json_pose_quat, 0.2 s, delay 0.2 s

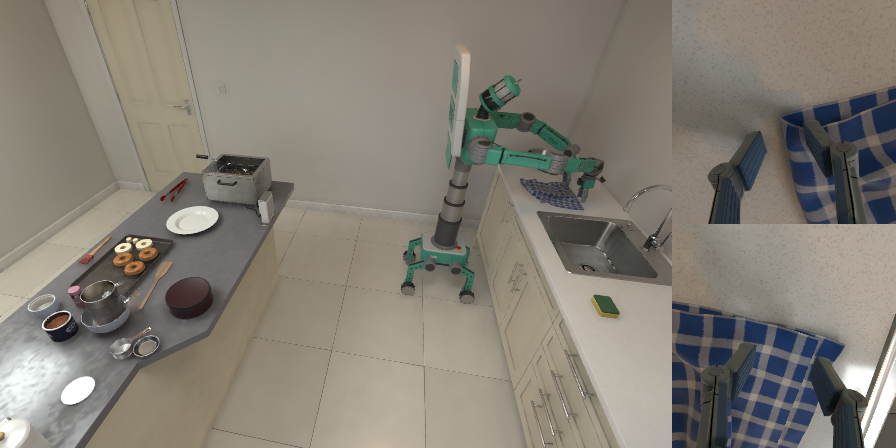R 686 -153 52, 8 -1 -100, -7 -100 0, 51. L 693 104 25, 21 0 -98, 0 -100 0, 36. Base. Camera -424 -2171 1107, -15 80 -58, 98 19 1
{"right": {"position": [0.686, -0.153, 0.052], "rotation": [0.003, 0.999, -0.032, 0.042], "gripper": 0.051}, "left": {"position": [0.693, 0.104, 0.025], "rotation": [0.000, 0.995, -0.002, 0.104], "gripper": 0.036}, "base": [0.000, 0.000, 0.000]}

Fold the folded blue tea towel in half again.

{"right": {"position": [0.686, -0.154, 0.052]}, "left": {"position": [0.693, 0.103, 0.045]}}
